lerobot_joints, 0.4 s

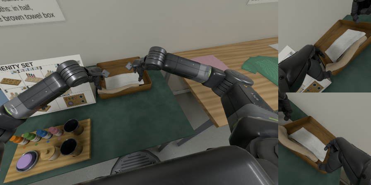R joints 67 39 -68 111 42 -75 57, 513 -100 166, 8 8 -99, 98 20 9, 33, tips 15 14 124, 15 80 125, 6 44 74, -10 40 66, -21 39 60. L joints 62 38 -63 114 37 -81 56, 499 105 161, 9 -5 -99, -98 17 -10, 33, tips 15 -14 124, 15 -80 125, 7 -43 74, -10 -40 66, -21 -39 60. Torso joints 332. Base. Head -12 52. Camera 74 -16 595, 59 -13 -80, -21 -98 0
{"right_j1.pos": 66.7, "right_j2.pos": 39.1, "right_j3.pos": -67.6, "right_j4.pos": 110.8, "right_j5.pos": 41.9, "right_j6.pos": -74.8, "right_j7.pos": 56.6, "right_grip.pos": 34, "right_thumb_x.pos": 14.7, "right_thumb_y.pos": 14.0, "right_thumb_z.pos": 124.4, "right_index_x.pos": 14.8, "right_index_y.pos": 80.1, "right_index_z.pos": 125.0, "right_middle_x.pos": 6.0, "right_middle_y.pos": 43.7, "right_middle_z.pos": 74.2, "right_ring_x.pos": -9.5, "right_ring_y.pos": 40.3, "right_ring_z.pos": 65.5, "right_little_x.pos": -21.3, "right_little_y.pos": 39.3, "right_little_z.pos": 59.6, "left_j1.pos": 61.5, "left_j2.pos": 38.2, "left_j3.pos": -62.9, "left_j4.pos": 114.4, "left_j5.pos": 37.2, "left_j6.pos": -80.7, "left_j7.pos": 56.4, "left_grip.pos": 35, "left_thumb_x.pos": 15.0, "left_thumb_y.pos": -13.6, "left_thumb_z.pos": 124.0, "left_index_x.pos": 15.1, "left_index_y.pos": -80.3, "left_index_z.pos": 125.2, "left_middle_x.pos": 6.6, "left_middle_y.pos": -43.3, "left_middle_z.pos": 73.8, "left_ring_x.pos": -9.6, "left_ring_y.pos": -40.1, "left_ring_z.pos": 65.8, "left_little_x.pos": -21.0, "left_little_y.pos": -39.4, "left_little_z.pos": 59.5, "t1.pos": 331.6, "forward.pos": 0.0, "left.pos": 0.0, "turn_left.pos": 0.0, "pan.pos": -12.0, "tilt.pos": 52.1}

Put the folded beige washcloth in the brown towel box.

{"right_j1.pos": 60.3, "right_j2.pos": 39.9, "right_j3.pos": -68.0, "right_j4.pos": 109.6, "right_j5.pos": 34.1, "right_j6.pos": -63.2, "right_j7.pos": 57.6, "right_grip.pos": 39, "right_thumb_x.pos": 14.8, "right_thumb_y.pos": 10.8, "right_thumb_z.pos": 124.3, "right_index_x.pos": 15.0, "right_index_y.pos": 83.2, "right_index_z.pos": 124.9, "right_middle_x.pos": 6.0, "right_middle_y.pos": 43.6, "right_middle_z.pos": 74.3, "right_ring_x.pos": -9.5, "right_ring_y.pos": 40.3, "right_ring_z.pos": 65.6, "right_little_x.pos": -21.0, "right_little_y.pos": 39.4, "right_little_z.pos": 59.5, "left_j1.pos": 54.4, "left_j2.pos": 40.0, "left_j3.pos": -64.3, "left_j4.pos": 115.9, "left_j5.pos": 26.8, "left_j6.pos": -71.7, "left_j7.pos": 59.4, "left_grip.pos": 39, "left_thumb_x.pos": 15.1, "left_thumb_y.pos": -10.4, "left_thumb_z.pos": 123.9, "left_index_x.pos": 14.6, "left_index_y.pos": -83.0, "left_index_z.pos": 125.1, "left_middle_x.pos": 6.6, "left_middle_y.pos": -43.3, "left_middle_z.pos": 73.2, "left_ring_x.pos": -9.6, "left_ring_y.pos": -40.2, "left_ring_z.pos": 65.2, "left_little_x.pos": -21.6, "left_little_y.pos": -39.5, "left_little_z.pos": 58.8, "t1.pos": 331.4, "forward.pos": 0.0, "left.pos": 0.0, "turn_left.pos": 0.0, "pan.pos": -12.0, "tilt.pos": 52.0}
